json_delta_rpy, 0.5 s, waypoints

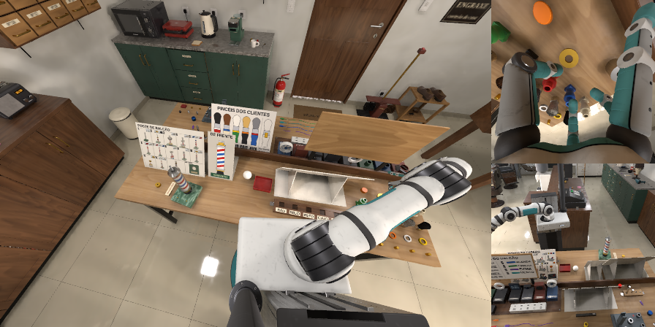R 396 -630 107, 0 0 -100, -28 -96 0, 62, tips 0 -39 141, 108 -35 134, 23 31 141, -23 32 141, -113 -37 129. Base. Camera 12 185 937, 54 2 -84, 3 -100 0

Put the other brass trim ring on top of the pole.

{"arm": {"position": {"x": 2.8, "y": 14.8, "z": -6.9}, "rotation": {"roll": 0.0, "pitch": 0.1, "yaw": 0.1}, "thumb": {"thumb_x": 0.0, "thumb_y": -0.1, "thumb_z": 0.0}, "index": {"index_x": 5.1, "index_y": -1.5, "index_z": -4.6}, "middle": {"middle_x": 0.2, "middle_y": 0.0, "middle_z": -0.1}, "ring": {"ring_x": 0.0, "ring_y": 0.2, "ring_z": 0.3}, "little": {"little_x": -0.4, "little_y": 0.6, "little_z": 0.2}}, "base": {"forward": -0.1, "left": -1.0, "turn_left": 0.0}}
